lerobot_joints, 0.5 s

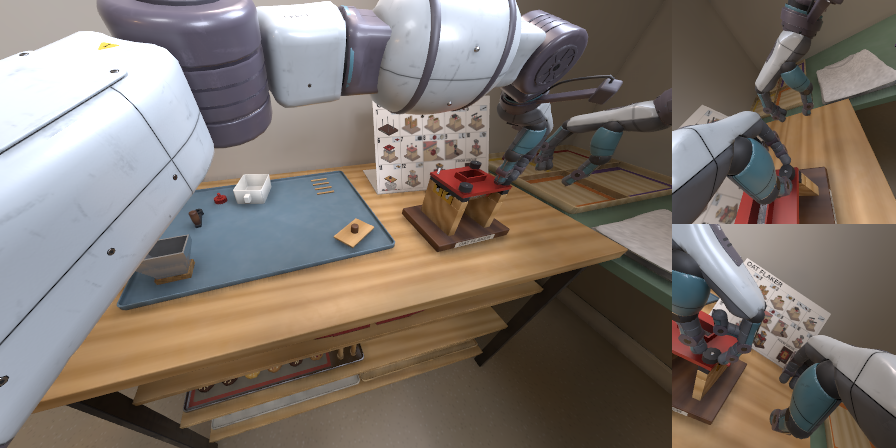R joints 138 89 -87 100 90 -62 7, 704 -590 166, 11 5 -99, 99 11 11, 45, tips 22 25 153, 29 90 155, 6 91 154. L joints 143 -10 -93 71 90 -57 31, 690 -450 169, 0 0 -100, -56 83 0, 7, tips 16 -39 153, 30 -78 155, 9 -55 88. Torso joints 279. Camera 263 -9 400, 78 -8 -62, -11 -99 0
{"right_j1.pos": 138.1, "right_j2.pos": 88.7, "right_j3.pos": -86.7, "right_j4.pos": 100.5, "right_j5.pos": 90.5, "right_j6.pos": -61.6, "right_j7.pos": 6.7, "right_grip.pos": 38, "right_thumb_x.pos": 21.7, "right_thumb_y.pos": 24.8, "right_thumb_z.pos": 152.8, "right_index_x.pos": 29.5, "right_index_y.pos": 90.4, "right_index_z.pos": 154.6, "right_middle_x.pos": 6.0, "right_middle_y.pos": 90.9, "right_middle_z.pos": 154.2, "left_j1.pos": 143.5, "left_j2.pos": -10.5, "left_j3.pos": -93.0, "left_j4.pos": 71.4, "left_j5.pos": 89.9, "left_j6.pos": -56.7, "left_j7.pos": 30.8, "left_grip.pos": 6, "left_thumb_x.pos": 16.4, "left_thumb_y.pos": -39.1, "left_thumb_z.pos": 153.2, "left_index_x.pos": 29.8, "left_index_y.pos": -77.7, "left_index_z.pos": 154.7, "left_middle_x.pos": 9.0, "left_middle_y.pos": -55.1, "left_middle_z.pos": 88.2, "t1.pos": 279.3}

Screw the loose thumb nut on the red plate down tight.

{"right_j1.pos": 138.0, "right_j2.pos": 88.6, "right_j3.pos": -86.7, "right_j4.pos": 100.3, "right_j5.pos": 90.5, "right_j6.pos": -61.5, "right_j7.pos": 6.6, "right_grip.pos": 38, "right_thumb_x.pos": 21.9, "right_thumb_y.pos": 24.0, "right_thumb_z.pos": 152.9, "right_index_x.pos": 29.4, "right_index_y.pos": 90.4, "right_index_z.pos": 154.7, "right_middle_x.pos": 6.0, "right_middle_y.pos": 90.8, "right_middle_z.pos": 154.3, "left_j1.pos": 143.3, "left_j2.pos": -10.6, "left_j3.pos": -93.0, "left_j4.pos": 71.1, "left_j5.pos": 90.0, "left_j6.pos": -56.7, "left_j7.pos": 30.4, "left_grip.pos": 0, "left_thumb_x.pos": 3.7, "left_thumb_y.pos": -45.3, "left_thumb_z.pos": 152.8, "left_index_x.pos": 40.1, "left_index_y.pos": -72.4, "left_index_z.pos": 154.4, "left_middle_x.pos": 9.0, "left_middle_y.pos": -55.1, "left_middle_z.pos": 88.3, "t1.pos": 279.2}
